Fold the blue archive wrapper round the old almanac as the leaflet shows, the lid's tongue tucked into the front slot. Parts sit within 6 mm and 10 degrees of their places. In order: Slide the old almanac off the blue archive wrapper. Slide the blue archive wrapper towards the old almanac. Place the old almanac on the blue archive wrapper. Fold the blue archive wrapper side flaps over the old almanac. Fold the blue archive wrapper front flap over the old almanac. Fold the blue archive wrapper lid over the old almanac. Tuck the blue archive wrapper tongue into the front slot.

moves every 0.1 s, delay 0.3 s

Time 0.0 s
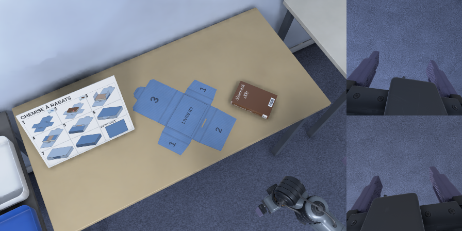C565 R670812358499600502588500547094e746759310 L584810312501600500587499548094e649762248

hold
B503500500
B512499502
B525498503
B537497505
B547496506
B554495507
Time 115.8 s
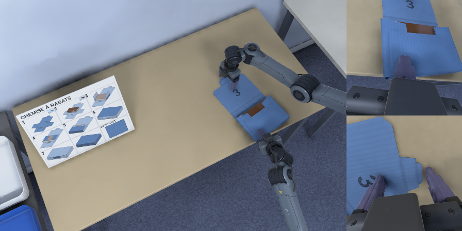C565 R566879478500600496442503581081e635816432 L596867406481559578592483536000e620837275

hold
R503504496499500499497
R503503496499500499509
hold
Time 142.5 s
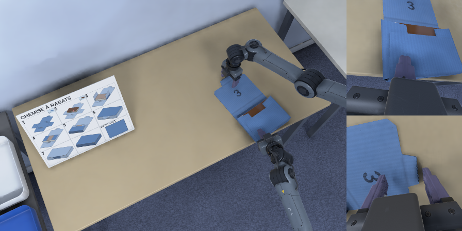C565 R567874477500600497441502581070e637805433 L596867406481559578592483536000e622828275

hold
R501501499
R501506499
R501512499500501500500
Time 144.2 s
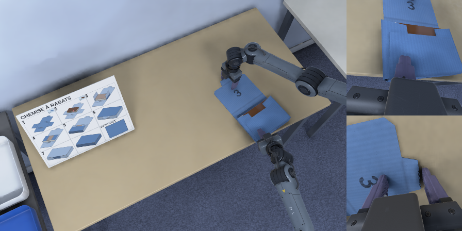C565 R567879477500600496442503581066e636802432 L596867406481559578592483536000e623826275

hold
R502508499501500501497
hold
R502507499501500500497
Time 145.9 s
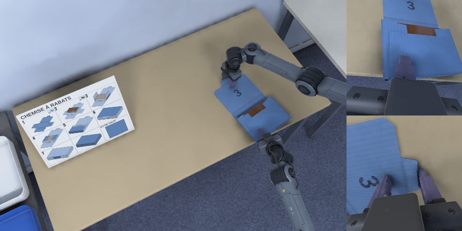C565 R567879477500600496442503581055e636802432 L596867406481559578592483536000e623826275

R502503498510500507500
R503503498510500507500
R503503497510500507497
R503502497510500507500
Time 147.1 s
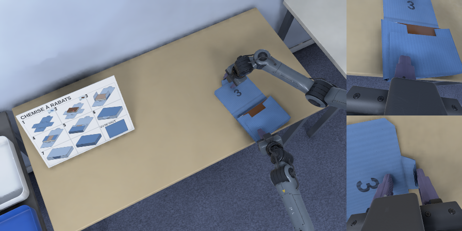C565 R568876477485597518444477579049e652820429 L596867406481559578592482536000e623826275

R501502498492500494500
R501503499495500496500
R501508499
R501512499499500500503
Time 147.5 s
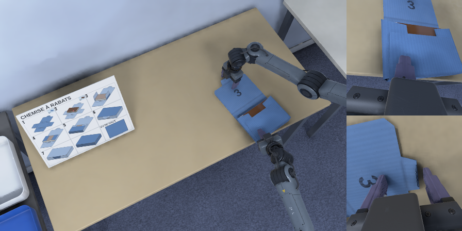C565 R567877477497600500442498582071e640807432 L596867406481559578592482536000e623826275

R501510498
R501507498500500500497
hold
hold
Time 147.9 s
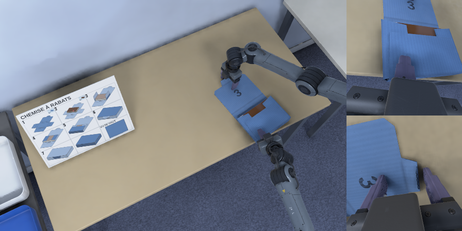C565 R567879477500600497442503581072e636802433 L596867406481559578592482536000e623826275

hold
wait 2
R501507499501500500497
hold
R501507498500500500497
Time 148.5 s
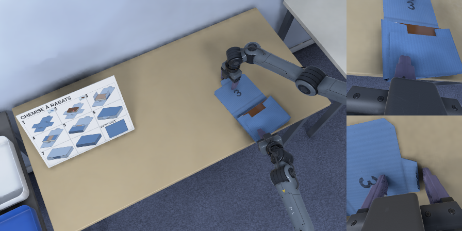C565 R567879477500600497442503581070e636801433 L596867406481559578592483536000e623826275

hold
R502507498501500501497
R502507498
R502507498501500500497
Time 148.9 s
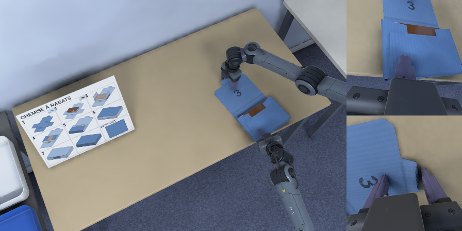C565 R567879477500600496442503581065e636801433 L596867406481559578592483536000e623826275

hold
R501507499501500500497
hold
R501507499501500501497
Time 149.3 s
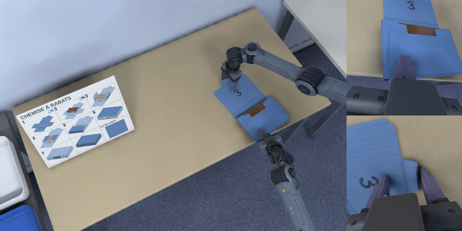C565 R567879477500600497442503581061e636801433 L596867406481559578592482536000e623826275

hold
R501507499501501500497
hold
R501507500502500501497
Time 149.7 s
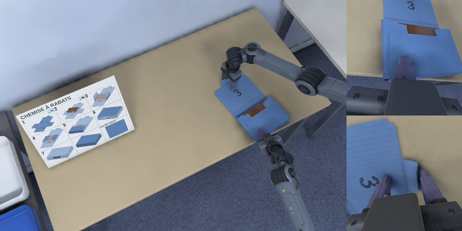C565 R567879477500600496442503581057e636801433 L596867406481559578592482536000e623826275

R501506499504500503500
R502505499507501505497
R502504498509501506500
R503504497509500506497
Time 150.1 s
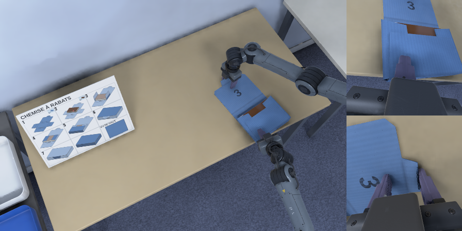C565 R567879477500600497442502581054e636801433 L596867406481559578592482536000e623826275

R504504497508500506500
R504504496508500506497
R505505495508500505500
R506506494507500504497
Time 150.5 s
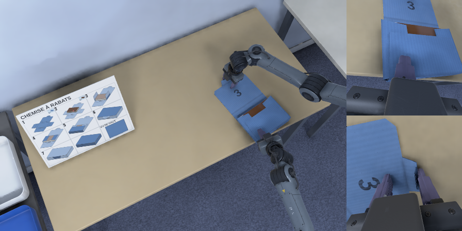C565 R567878476492599508443488581050e643811431 L596867406481559578592483536000e623826275

R506507493505500503500
R506507493503499502497
R507508492
R507508493500500499497
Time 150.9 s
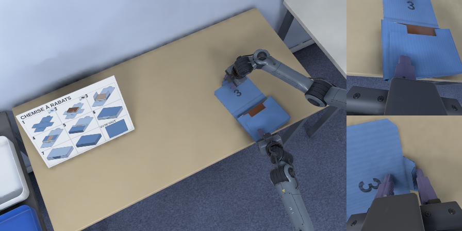C565 R568877476484597519444475579045e651819429 L596867406481559578592482536000e623826275

R506509493500500499500
R505508494500500499497
hold
R504507495499499499497
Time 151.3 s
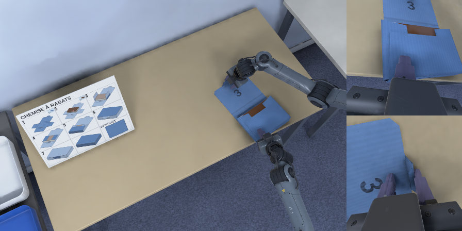C565 R569877475482596521445472579038e655822428 L596867406481560578592482536000e623826275

hold
R504507497500500499497
hold
R503506498
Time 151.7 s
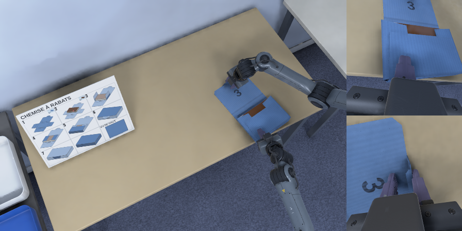C565 R569877474482596521444472578031e655822428 L596867406481559578592482536000e623826275

hold
R503505499499500500500
R504500502494499501500
R504495506489498502497
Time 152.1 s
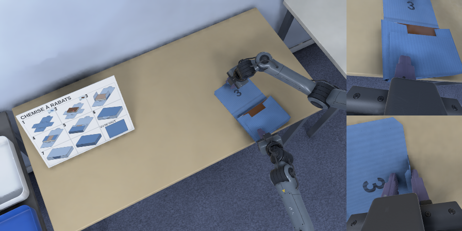C565 R569877474482596521444473578028e655822428 L596867406481559578592482536000e623826275

R502493508485498503500
R499494506482498504500
R498496503482498503500
R498497501484499503500
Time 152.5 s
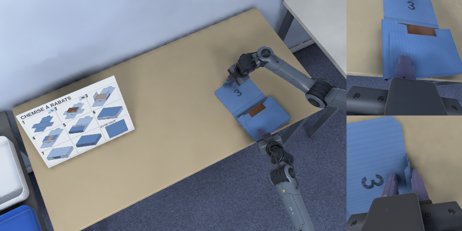C565 R570876476480598509443481580028e652820429 L596867406481559578592482536000e623826275

R500498500487500503500
R501499499489500503500
R501500499494500502500
R501500499498500501500
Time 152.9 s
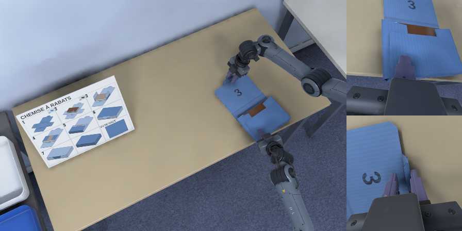C565 R569874477475595483442499582025e645808435 L596867406481559578592482536000e623826275

R501501498500500500503
R501501499500500500497
hold
hold
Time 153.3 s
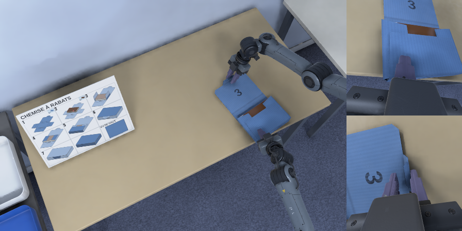C565 R569874477473593476442504581025e644802439 L596867406481559578592482536000e623826275

hold
R500501499500500500497
hold
R501501499500500499497
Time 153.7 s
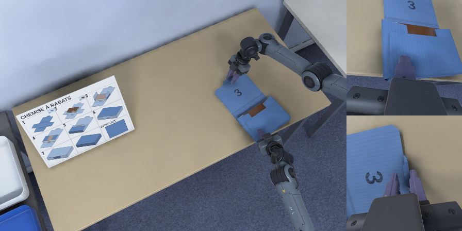C565 R569874477473593476442504581023e644802439 L596867406481559578592482536000e623826275

hold
R501501499500500500497
hold
R501501499500500500497
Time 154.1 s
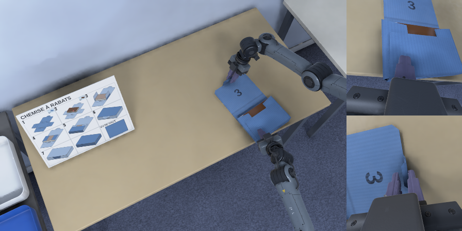C565 R569874477473593476442504581017e643802439 L596867406481559578592482536000e623826275

hold
R501501499500500500497
hold
hold
